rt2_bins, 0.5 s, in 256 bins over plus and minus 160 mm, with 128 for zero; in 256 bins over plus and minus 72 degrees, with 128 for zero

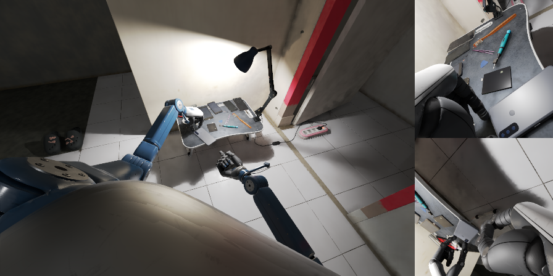R 649 228 365, 45 85 26, 12 23 -97, 0, tips 46 111 135, 40 151 176, 7 57 91, -14 54 83, -31 53 78. L 805 490 268, 2 0 -100, -92 38 -2, 16, tips 21 -40 177, 22 -93 178, 9 -62 106, -14 -57 94, -30 -56 85. Camera 123 39 1115, 57 31 -76, 47 -88 0

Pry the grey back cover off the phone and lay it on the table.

0 128 128 128 128 128 128 255 128 128 128 128 128 128 128 128 128 128 128 128 128 128 128 127 106 128 128 129 116 224 128 128 128 128 128 128 128 128 128 128 128 128 128 128 128
